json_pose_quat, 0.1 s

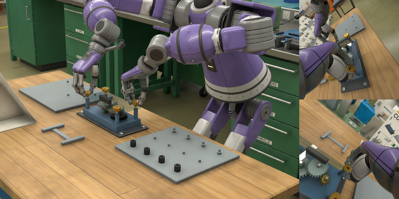R 552 -88 94, 0 0 -100, 100 5 0, 18, tips 14 29 124, 24 62 125, 7 61 125, -10 43 56. L 475 89 94, 0 1 -100, -22 98 0, 18, tips 15 -29 124, 23 -63 125, 6 -62 125, -10 -43 56. Base. Camera 1408 1311 662, -59 -73 -34, -78 63 1
{"right": {"position": [0.552, -0.088, 0.094], "rotation": [0.001, -0.691, -0.723, 0.001], "gripper": 0.018, "thumb": [0.014, 0.029, 0.124], "index": [0.024, 0.062, 0.125], "middle": [0.007, 0.061, 0.125], "ring": [-0.010, 0.043, 0.056]}, "left": {"position": [0.475, 0.089, 0.094], "rotation": [0.002, -0.109, 0.994, 0.002], "gripper": 0.018, "thumb": [0.015, -0.029, 0.124], "index": [0.023, -0.063, 0.125], "middle": [0.006, -0.062, 0.125], "ring": [-0.010, -0.043, 0.056]}, "base": [0.000, 0.000, 0.000]}

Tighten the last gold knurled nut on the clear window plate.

{"right": {"position": [0.552, -0.086, 0.093], "rotation": [0.001, -0.823, -0.567, 0.005], "gripper": 0.003, "thumb": [0.019, 0.047, 0.118], "index": [0.022, 0.053, 0.122], "middle": [0.006, 0.054, 0.122]}, "left": {"rotation": [0.002, 0.095, 0.995, 0.002], "gripper": 0.004, "thumb": [0.017, -0.046, 0.119], "index": [0.022, -0.052, 0.122], "middle": [0.005, -0.055, 0.122]}}
